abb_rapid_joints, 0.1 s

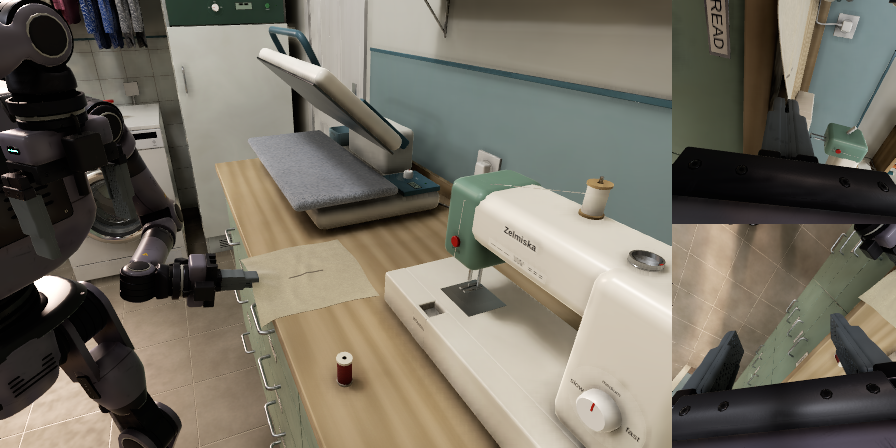R joints 113 9 -83 96 -66 98 -90, 341 6 282, 0 0 -100, 0 100 0, 94. L joints -8 29 -48 123 -65 -99 -6, 346 292 21, 70 68 -22, 18 13 97, 2. Torso joints 405. Camera 794 -276 511, -37 81 -46, 91 41 -1
T_ROB_R: MoveAbsJ [112.8,9.0,-82.5,95.7,-66.3,98.1,-90.0], vmax, fine, tool0;
T_ROB_R: g_MoveTo 94.0;
T_ROB_L: MoveAbsJ [-7.7,28.7,-47.6,123.0,-65.0,-99.3,-5.6], vmax, fine, tool0;
T_ROB_L: g_MoveTo 1.7;
Set_torso [404.7];

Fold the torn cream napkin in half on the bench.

T_ROB_L: MoveAbsJ [-3.3,31.9,-52.7,123.0,-61.9,-103.8,-3.3], vmax, fine, tool0;
T_ROB_L: g_MoveTo 0.4;
